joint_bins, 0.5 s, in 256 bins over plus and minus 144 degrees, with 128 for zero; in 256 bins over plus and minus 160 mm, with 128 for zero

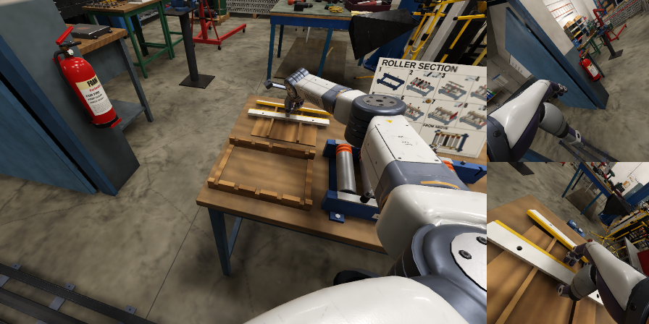R joints 79 44 -89 38 64 -51 47, 722 -560 34, 0 0 -100, 75 -67 0, 49, tips 15 15 124, 24 79 126, 6 78 126, -10 40 66, -22 39 59. L joints 102 98 -63 130 80 -68 35, 441 395 374, 42 0 -91, -91 0 -42, 96, tips 15 12 123, 21 -106 124, 4 -106 125, -13 -107 122, -28 -104 102. Torso joints 687. Base. Camera 121 -37 549, 61 -31 -72, -45 -89 0

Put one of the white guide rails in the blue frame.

128 128 128 128 128 128 128 113 128 132 128 128 123 128 128 123 128 128 128 128 128 128 128 128 128 128 128 128 128 128 255 128 128 128 128 128 128 128 128 128 128 128 128 128 128 128 128 128 128 128
